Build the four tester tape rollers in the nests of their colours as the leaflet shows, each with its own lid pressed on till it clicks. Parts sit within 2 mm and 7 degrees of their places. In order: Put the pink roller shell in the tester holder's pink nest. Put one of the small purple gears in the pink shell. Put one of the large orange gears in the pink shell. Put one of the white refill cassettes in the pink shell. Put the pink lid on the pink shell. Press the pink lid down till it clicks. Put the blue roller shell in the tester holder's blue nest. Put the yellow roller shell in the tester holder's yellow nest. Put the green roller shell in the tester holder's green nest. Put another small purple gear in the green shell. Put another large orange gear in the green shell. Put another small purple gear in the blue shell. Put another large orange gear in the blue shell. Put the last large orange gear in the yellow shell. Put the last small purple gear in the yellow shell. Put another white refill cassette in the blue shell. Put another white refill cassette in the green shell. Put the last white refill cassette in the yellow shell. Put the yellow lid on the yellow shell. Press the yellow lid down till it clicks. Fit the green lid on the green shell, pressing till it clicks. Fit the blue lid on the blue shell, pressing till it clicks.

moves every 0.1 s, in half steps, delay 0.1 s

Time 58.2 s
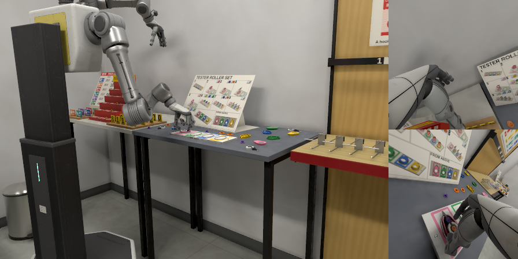C511 R482582657501600502598500482023t515523623i517578624m507547580r489544571e436547576 L442464749500600500450500414104t509510633i525388635m507387635r489387631e342405736

R496474488
R495476486
R495480486
R496488491
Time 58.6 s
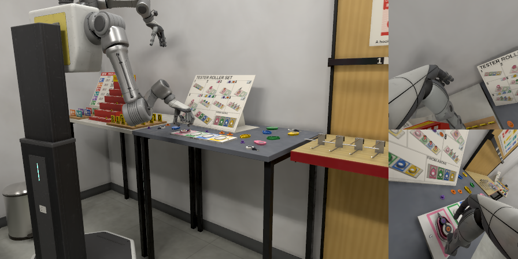C511 R481577655501600502598500482023t515523623i517578624m507547580r489544571e436546574 L442464749500600500450500414104t509510633i525388635m507387635r489387631e342405736

hold
hold
R506492495500498500500t500499500i500501500
R517482486500496500500t499495500i499505500
R536470471503492500500t499494501i499506501e531482468
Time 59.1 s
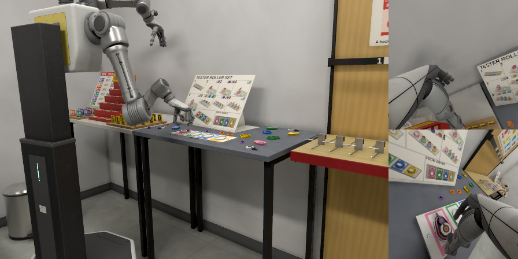C511 R482576654501600502598500482023t515523623i517578624m507547580r489544571e436546573 L442464749500600500450500414104t509510633i525388635m507387635r489387631e342405736

R556458457503486500500e544470451
R575448443502482499500e552458435
R586440435503478498500e555450426
R592438433504476499500e554442421
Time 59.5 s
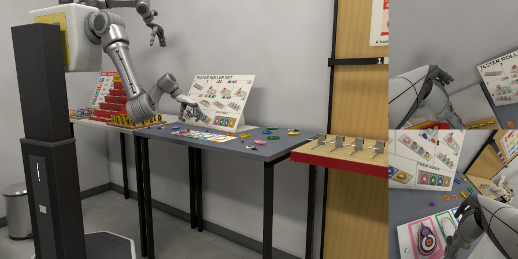C511 R493568646500600503600500491032t514518624i516584625m507547580r489544571e444540564 L442464749500600500450500414104t509510633i525388635m507387635r489387631e342405736

R595436434504476499500e554434424
R598434437504476499500
R597436440504476499500
R599438443504474499500
